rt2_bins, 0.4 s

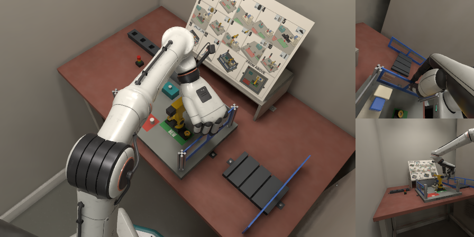R 533 202 146, -2 -10 -99, 6 -99 10, 0, tips 23 56 176, 25 75 179, 9 64 89, -14 61 79, -31 60 72. Base. Camera 200 -142 956, 28 45 -85, 85 -52 0

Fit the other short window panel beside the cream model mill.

0 128 127 106 128 128 128 254 128 128 128 128 128 128 128 128 128 128 128 128 128 128 128 128 128 128
